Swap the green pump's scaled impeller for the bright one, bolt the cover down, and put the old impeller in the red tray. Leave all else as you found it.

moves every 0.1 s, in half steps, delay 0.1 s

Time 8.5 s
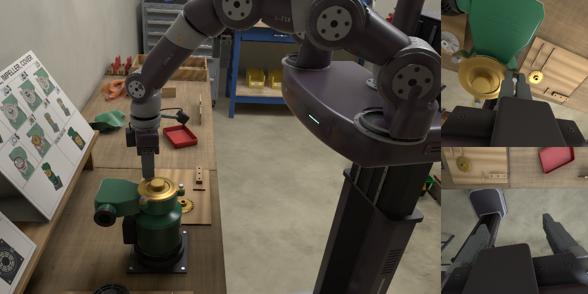C530 R504592536501600500477500597094e539478514 L462635442500600500456500590009e510530428

L501498497500390500500
L501498496500390500500
L501498496498388501500
L501498496498388501500
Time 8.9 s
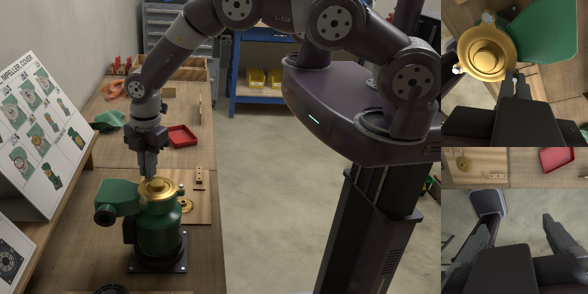C530 R504592536501600500477500597094e539478514 L462635442500600500407500537009e510530428

L501498496498390501500
L501498497498390501500
L501498497498390501500
L501498497498398501500
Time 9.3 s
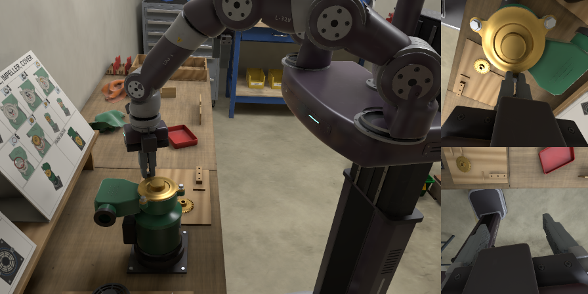C530 R504592536501600500477500597094e539478514 L462635442500600500417500445009e511530428

L503498497500436500500
L503498497500478500500
hold
hold
